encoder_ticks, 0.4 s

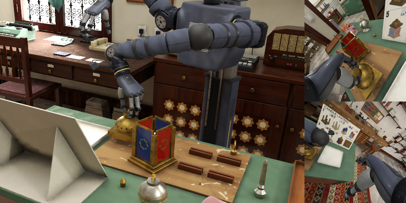R joints -13 136 27 121 102 -50 57, 474 -244 1155, 0 0 -100, 100 0 0, 96, tips 15 -12 123, 21 106 124, 4 106 125, -13 107 122, -28 104 102. L joints 94 -1 -111 65 84 -105 148, 566 44 921, -1 0 -100, -10 -100 0, 24, tips 16 -27 124, 24 -66 125, 6 -66 125, -10 -41 59, -21 -40 53. Torso joints 680. Base. Camera 1367 899 1433, -68 -63 -37, -69 72 4
1900,3594,2361,3423,3206,1478,2693,96,15,-12,123,21,106,124,4,106,125,-13,107,122,-28,104,102,3120,2037,787,2792,3007,855,3732,24,16,-27,124,24,-66,125,6,-66,125,-10,-41,59,-21,-40,53,680,0,0,2048

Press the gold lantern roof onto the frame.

1901,3594,2362,3423,3208,1476,2692,96,15,-12,123,21,106,124,4,106,125,-13,107,122,-28,104,102,3261,2080,793,2865,3071,831,3651,10,17,-46,118,23,-56,123,6,-58,122,-10,-42,57,-21,-40,52,679,0,0,2048
